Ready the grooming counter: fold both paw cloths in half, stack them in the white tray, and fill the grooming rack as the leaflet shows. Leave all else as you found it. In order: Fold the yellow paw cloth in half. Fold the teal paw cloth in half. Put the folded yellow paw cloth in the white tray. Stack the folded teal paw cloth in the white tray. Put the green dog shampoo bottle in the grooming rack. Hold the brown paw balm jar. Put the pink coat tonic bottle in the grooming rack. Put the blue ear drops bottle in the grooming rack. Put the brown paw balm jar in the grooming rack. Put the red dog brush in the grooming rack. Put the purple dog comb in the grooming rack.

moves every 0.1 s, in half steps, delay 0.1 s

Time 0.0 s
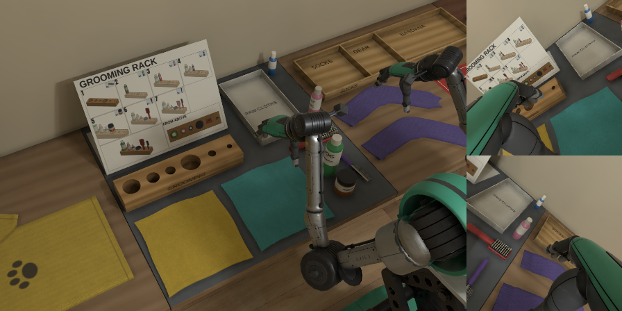C551 R624755517500600500448500585096t515488623i521606624m504606625r487607622l472604602e687771478 L542756469500600500553500415096t515512623i521394624m504394625r487393622l472396602e565769392

hold
B500502500
B501508500
B502517500
B503526500
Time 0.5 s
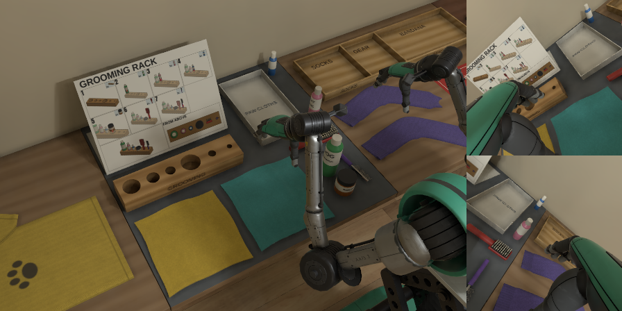C551 R622755516500600500448500585096t515488623i521606624m504606625r487607622l472604602e684771477 L540755468500600500553500415096t515512623i521394624m504394625r487393622l472396602e562769391

B504535500
B506542500
B507549500
B507554500
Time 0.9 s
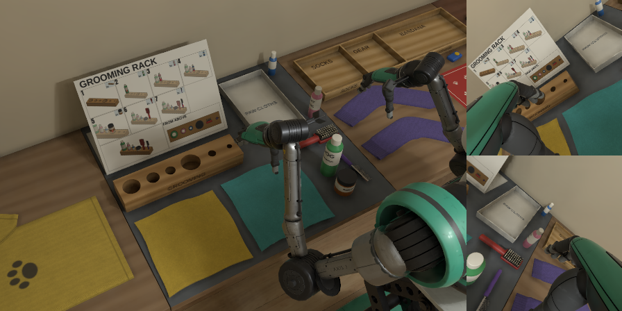C551 R606755509500600500448500585096t515488623i521606624m504606625r487607622l472604602e669772470 L524756461500600500553500415096t515512623i521394624m504394625r487393622l472396602e547769384

B507559500
L497500497 B508563500
B508566500
B508567500
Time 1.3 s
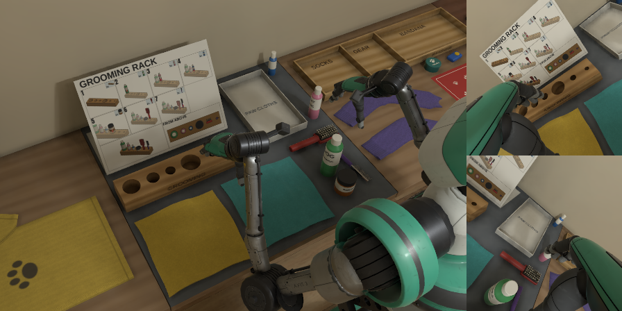C551 R583755499500600500448500585096t515488623i521606624m504606625r487607622l472604602e646771460 L501756450500600500553500415096t515512623i521394624m504394625r487393622l472396602e524769373

B508566501
B508565501
B508563500
B508559500
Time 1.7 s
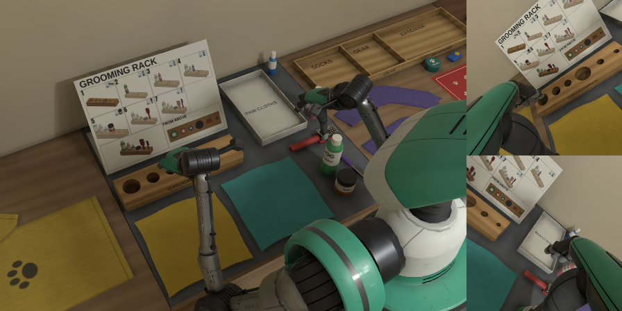C551 R561755489500600500448500585096t515488623i521606624m504606625r487607622l472604602e628772451 L479756440500600500553500415096t515512623i521394624m504394625r487393622l472396602e505769365

B507553500
B506547500
B505541500
B504533500
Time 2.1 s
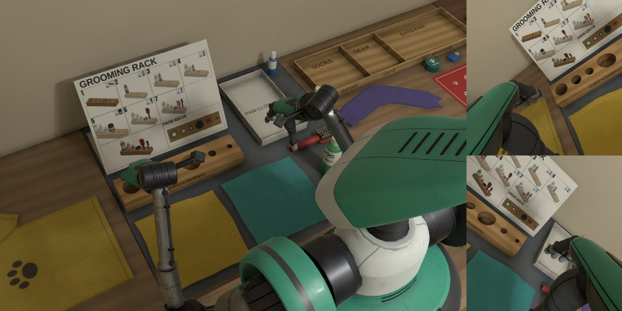C551 R541755480500600500448500585096t515488623i521606624m504606625r487607622l472604602e607772442 L460756431500600500553500415096t515512623i521394624m504394625r487393622l472396602e485769356

B503525500
B502516500
hold
hold
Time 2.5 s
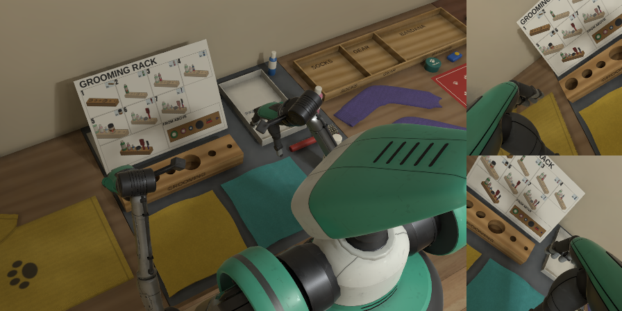C551 R532755476501600500448500585096t515488623i521606624m504606625r487607622l472604602e597771437 L451756427501600500553500415096t515512623i521394624m504394625r487393622l472396602e474769351

hold
hold
hold
hold
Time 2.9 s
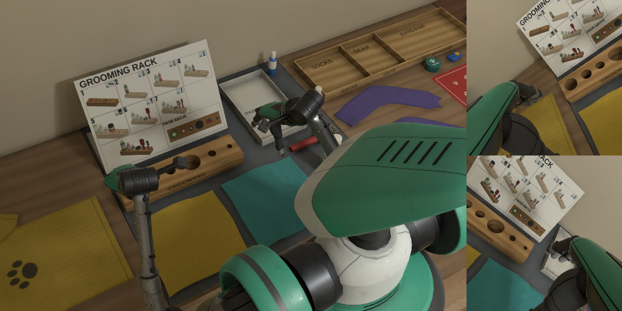C551 R534755476500600500448500585096t515488623i521606624m504606625r487607622l472604602e597771437 L452756428500600500553500415096t515512623i521394624m504394625r487393622l472396602e475769351

E492500
E469499
E440499
E420499
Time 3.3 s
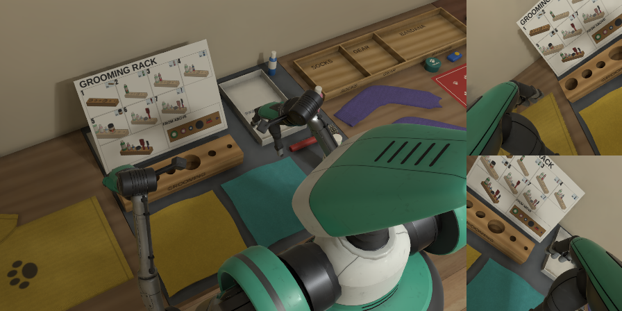C551 R533755476500600500448500585096t515488623i521606624m504606625r487607622l472604602e597772437 L452756428500600500553500415096t515512623i521394624m504394625r487393622l472396602e475769351

E422499
E445499
hold
hold
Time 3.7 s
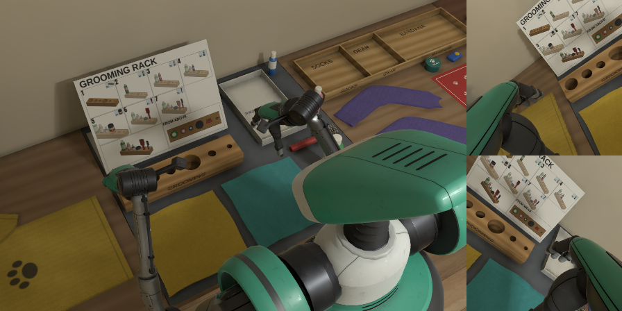C551 R533755476500600500448500585096t515488623i521606624m504606625r487607622l472604602e597772437 L452756428500600500553500415096t515512623i521394624m504394625r487393622l472396602e475769351

hold
hold
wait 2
R494506495t500501500r500499500l500499500 L503506499500502500500t500499500r500501500l500501500
R486514488500498500500t500507502i500497501m500498500r500496500l500497501e510500503 L503514499501504498500t500493502i500503501m500502500r500504500l500503501
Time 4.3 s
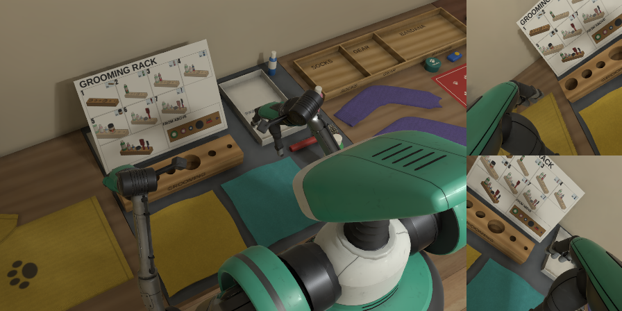C551 R533756476500600500448500585096t515488623i521606624m504606625r487607622l472604602e597772437 L452756428500600500552500415096t515512623i521394624m504394625r487393622l472396602e475770351

R475524478499496502500t500501501i500498501r500498500l500499501e522498509 L504524497501506498500t500498501i500502501r500502500l500501501
R467532472t500510502i500497501r500495500l500497502e529496513 L506532497501508498500t500490502i500503501r500505500l500503502
R461544466498496504500t500523503i500490503m500494501r500496500e524500506 L509544496501510498500t500477503i500510503m500506501r500504500
R456552463498496504500t500505500i500496500m500495500r500496500l500499501e521502502 L509552496502510496500t500496500i500504500m500505500r500505500l500501501
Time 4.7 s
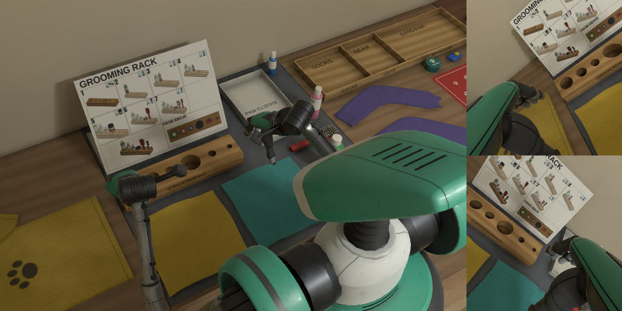C551 R527762471499600500446500584088t515499626i521600626m504603625r488601622l472601604e602771439 L453763427501600501548500412088t515501626i521400626m504397625r488399622l472399604e478772346

R456558463498496504500r500495500l500499501 L509558496502510496500m500505500r500505500l500501501
R456562463498496504500t500492497i500501498m500495499r500495500l500496502 L509560496501508498500t500508497i500499498m500505499r500505500l500504502
R459564463498494504500t500499499i500497498r500495500l501492504 L511564497501508498500t500501499i500503498m500505500r500505500l501508504
R462566464t500504500m500493500r500493500l501491504 L511566497501508498500t500495500m500507500r500507500l501509504
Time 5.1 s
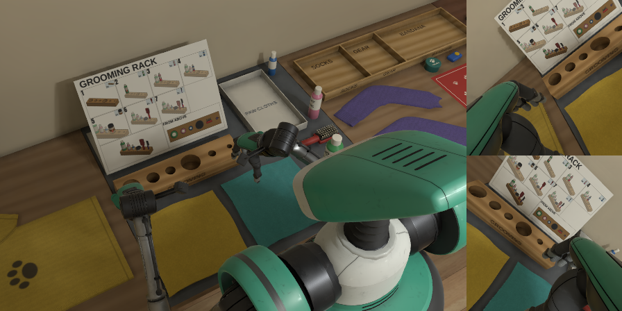C551 R518775463498600498443500582082t515499624i521595626m504597625r488595622l472597606e603774435 L455775426504600501542500409082t515501624i521405626m504404625r488405622l472403606e483776339

R466568466499496502500t500505500i500492499m500494500r500495500l501492503 L511568497501508498500i500508499r500505500l500508503
R469572468t500507500i500495500m500492500r500493500l500496501 L511570497501506498500t500493500i500505500m500507500r500507500l500504501
R474574468499498502500t500510500i500495500m500489500r500495500l500495501 L511572497501504498500t500490500i500505500m500510500r500505500l500505501
R476574469t500506500i500495500m500493500r500493500l500495500e511512479 L512576495t500490500i500505500m500512500r500505500l500505500
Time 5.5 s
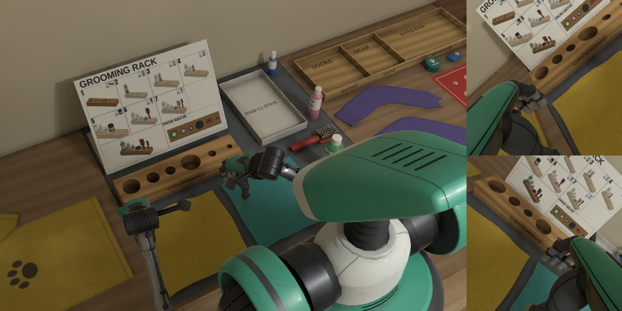C551 R511790456497600498441500581066t515507624i521587625m504587625r488588622l473588609e604777429 L457789426505600502538500407066t515494625i521412625m504412625r488412622l473412609e489778332

R477576475499498502500t500504500i500495500m500495500l500495500e513506489 L512578495500502500500t500497500i500505500m500505500r500505500l500506500
R480578478t500504500i500495500m500495500r500495500l500496500e514500503 L511576497t500497500i500505500m500504500r500505500l500504500
R486572484i500495500m500496500r500496500 L510570498t500497500i500505500r500505500l500502500
R489562487i500498500m500499500 L510562498t500490499i500505500m500504499
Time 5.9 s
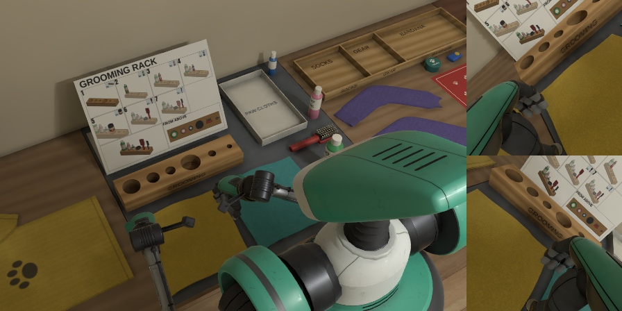C551 R507805451497600497441500581054t515512624i521581625m504580625r488582622l473583609e607778428 L460805425505600501537499407054t515488625i521419625m504420625r488418622l473418609e495780327

R494546490t501515498i500492499m500497499e504504493 L508546497t500500499i500502500m500501500
R497530494t500502500i500498500m500499500 L506530497t500495500i500504500m500502500
R499514497t501511499i500493500m500496500 L503514499t500503500i500499500m500499500
Rt499493501i500503501m500501501 Li500499500
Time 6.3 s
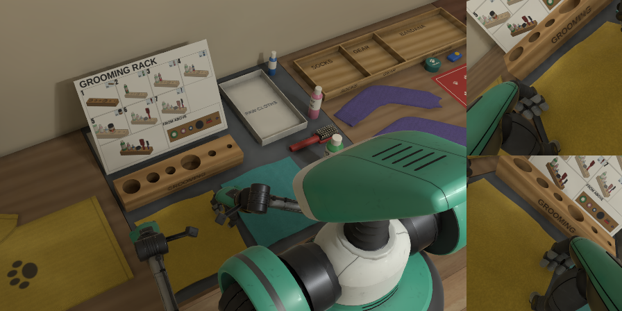C551 R506812450496600497441500581043t515520624i521576625m504578625r488580622l473582609e607779427 L461812425505600502537500407046t515483624i521423625m504422625r488420622l473418609e498780325

R500500500i500503500 Lm500499500
L500500500
Rt500497500
R500504500 L500504500502500501500
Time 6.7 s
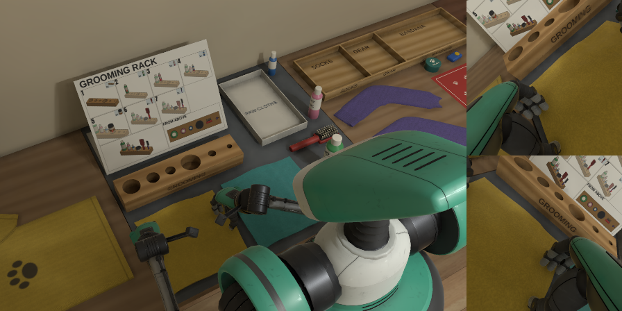C551 R506812450496600497441500580050t515514625i521579625m504579625r488580622l473582609e607779427 L461812425505600502537500407050t515485624i521421625m504421625r488420622l473418609e498780325

R500512500502500501500 L500512500
R501520498504500502500 L501520498502500501500
R501520498 L501520498504500502500
R500516500504500502500 L501516498
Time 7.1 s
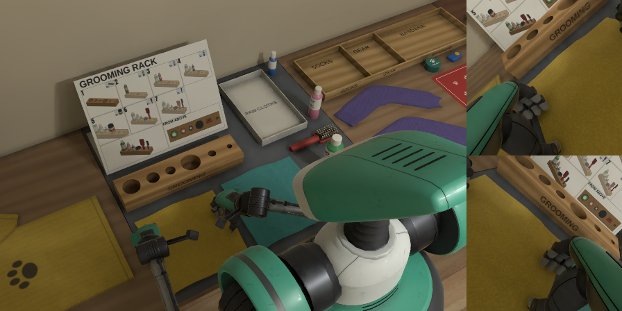C551 R506816450496600499441499580050t515514625i521579625m504579625r488580622l473582609e608779426 L461815425504600503537501407050t515485624i521421625m504421625r488420622l473418609e499780324

R500510500 L500510500
R500510500 L500510500
R499508502 L500508500
hold
